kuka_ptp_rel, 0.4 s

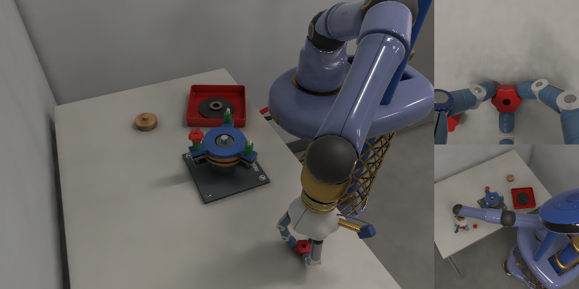R joints -75 55 -36 70 32 65 24, 389 476 19, 0 0 -100, 98 22 0, 29, tips 0 -22 146, 19 11 146, -20 11 145. Torso joints 498. Camera 673 758 647, -25 -68 -69, -94 35 -1

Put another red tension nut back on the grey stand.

PTP_REL {A1 -0.10, A2 -0.91, A3 -0.20, A4 0.01, A5 -0.46, A6 0.79, A7 0.16}
GRIP(12.0)
SET_thumb({thumb_x 0.0, thumb_y 6.1, thumb_z -3.7})
SET_index({index_x -10.0, index_y -5.7, index_z -6.1})
SET_middle({middle_x 9.3, middle_y -5.4, middle_z -5.1})
